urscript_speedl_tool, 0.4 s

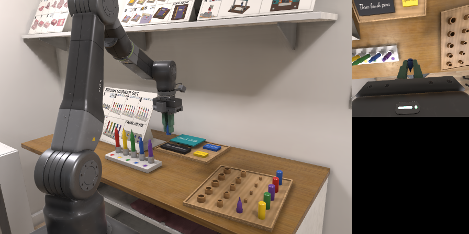R -42 343 1061, 1 100 0, 78 -1 -62, 14. Base. Camera 529, -1 27 96, 100 4 0

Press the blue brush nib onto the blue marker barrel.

speedl(in_tool([-0.005, -0.228, -0.004, 0.00, 0.00, 0.00]), a=5)
rq_move(254)
set_base([0.000, 0.000, 0.000])
